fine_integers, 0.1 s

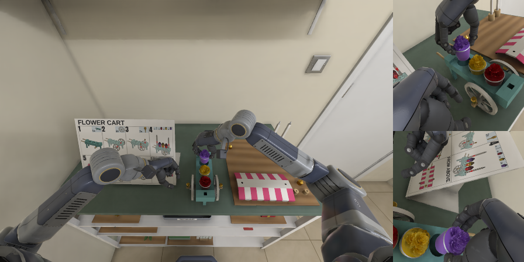R 489 -34 146, 9 -4 -100, 43 90 0, 38, tips 15 19 124, 24 72 125, 6 71 125, -10 43 56, -22 42 51. L 374 81 137, -18 -36 -91, -90 43 0, 14, tips 15 -26 124, 15 -68 126, 7 -44 74, -10 -40 66, -22 -40 59. Base. Head 0 41. Camera 117 0 606, 75 0 -66, 0 -100 0
48874,-3403,14630,6654,29723,-266,3757,1527,1913,12427,2356,7202,12509,636,7139,12524,-1007,4329,5568,-2170,4202,5099,37381,8139,13715,14745,-23472,3111,1427,1527,-2641,12423,1545,-6775,12566,651,-4362,7386,-984,-4004,6577,-2175,-3957,5934,0,0,0,-3,7214

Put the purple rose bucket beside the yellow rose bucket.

48880,-3378,14073,6656,29705,-263,2259,1626,3098,12228,2358,6612,12404,629,6660,12401,-1021,4361,5547,-2102,4119,5178,37394,8146,13708,14749,-23474,3100,1459,1541,-2630,12425,1534,-6757,12561,567,-4370,7407,-986,-3996,6576,-2166,-3958,5942,-1,8,1,-1,7216
